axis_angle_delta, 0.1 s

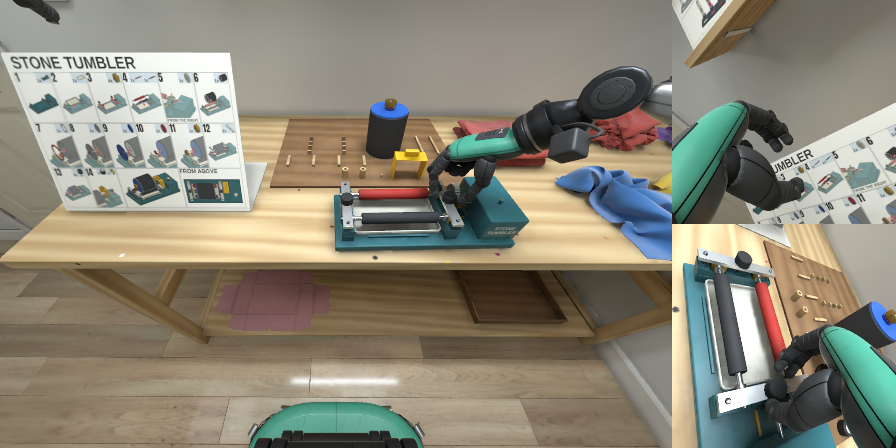R 527 -219 83, -1 1 -100, 62 79 1, 32, tips 15 23 125, 23 70 125, 6 70 125, -10 40 66, -21 39 59. L 574 336 353, 48 9 -87, -86 -15 -49, 38, tips 15 -20 125, 24 -73 125, 6 -73 125, -10 -40 66, -21 -39 59. Base. Head 0 34. Camera 201 0 374, 65 0 -76, 0 -100 0

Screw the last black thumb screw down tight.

right position: 0.1 0.0 -0.1; rotation: -0.59 -0.48 0.65 0.1; gripper: 2.2; thumb: 0.0 0.5 -0.1; index: 0.0 -0.3 0.0; middle: 0.0 -0.3 0.0; ring: 0.0 0.0 0.0; little: 0.0 0.0 -0.1
left position: 0.0 0.0 0.0; gripper: 3.8; thumb: 0.0 0.0 0.0; index: 0.0 0.0 0.0; middle: 0.0 0.0 0.0; ring: 0.0 0.0 0.0; little: 0.0 0.0 0.0
base: 0.0 0.0 0.0
